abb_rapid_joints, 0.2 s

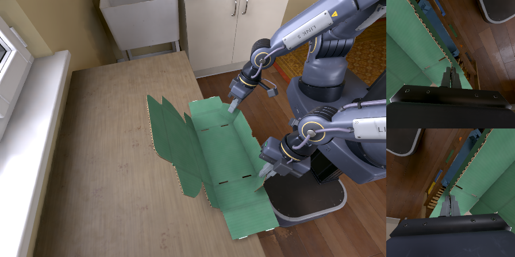R joints -68 53 -68 119 -128 -31 21, 444 -115 61, 31 0 -95, 75 62 24, 2. L joints 11 28 28 120 -66 40 -64, 443 151 62, 31 0 -95, -75 62 -24, 2. Torso joints 477. Base. Camera 673 332 612, -10 -58 -81, -97 24 -5
T_ROB_R: MoveAbsJ [-68.3,52.9,-68.2,118.7,-127.7,-31.1,21.4], vmax, fine, tool0;
T_ROB_R: g_MoveTo 2.0;
T_ROB_L: MoveAbsJ [10.6,28.5,28.1,120.3,-65.9,39.8,-63.8], vmax, fine, tool0;
T_ROB_L: g_MoveTo 2.2;
Set_torso [476.9];
Set_base [0.0,0.0,0.0];

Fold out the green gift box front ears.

T_ROB_R: MoveAbsJ [-68.3,54.6,-70.0,118.2,-126.2,-34.3,27.7], vmax, fine, tool0;
T_ROB_R: g_MoveTo 3.4;
T_ROB_L: MoveAbsJ [10.7,28.3,27.5,119.9,-63.0,40.0,-58.9], vmax, fine, tool0;
T_ROB_L: g_MoveTo 3.5;
Set_base [0.1,0.0,0.0];
